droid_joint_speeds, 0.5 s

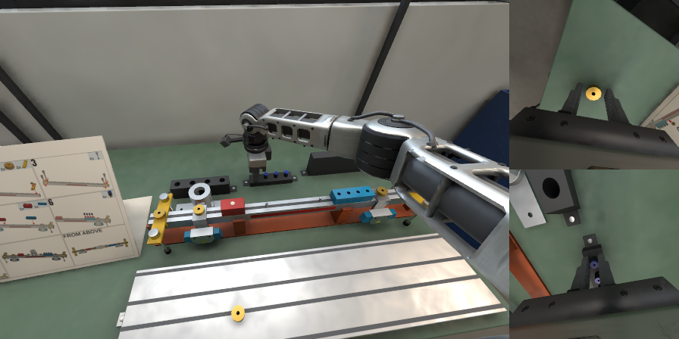R joints 74 9 -91 54 -101 78 -44, 548 -64 35, 0 0 -100, 100 0 0, 16. L joints 97 115 -126 101 -100 62 -86, 188 564 13, 0 0 -100, 97 25 0, 40. Torso joints 452. Base. Head -7 46. Camera 120 -10 507, 69 -8 -72, -12 -99 0

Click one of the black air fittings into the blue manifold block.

[0.03, 0.02, 0.01, 0.04, 0.01, 0.03, 0.02, 1.00, 0.00, 0.00, 0.00, 0.00, 0.00, 0.00, 0.00, 1.00, 0.000, 0.000, 0.000, 0.000, 0.00, 0.00]
